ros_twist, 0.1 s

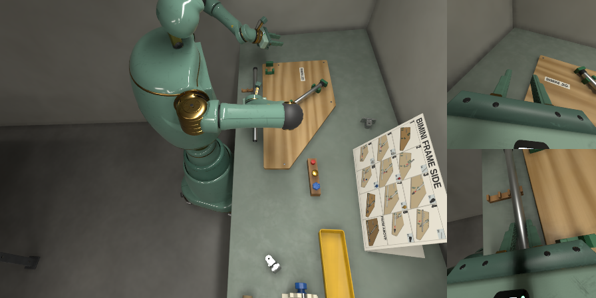R 333 64 6, 18 67 -72, 96 -27 0, 21. L 536 321 131, 89 5 -45, -1 -99 -13, 41. Base. Camera 133 -798 1026, -1 53 -85, 97 -20 -14

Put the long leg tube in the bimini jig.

right_twist: {linear: {x: 0.002, y: 0.000, z: 0.120}, angular: {x: 0.00, y: 0.00, z: 0.00}}
right_gripper: {position: 0.000}
left_twist: {linear: {x: 0.000, y: 0.000, z: 0.000}, angular: {x: 0.00, y: 0.00, z: 0.00}}
left_gripper: {position: 0.041}
cmd_vel: {linear: {x: 0.000, y: 0.000}, angular: {z: 0.00}}
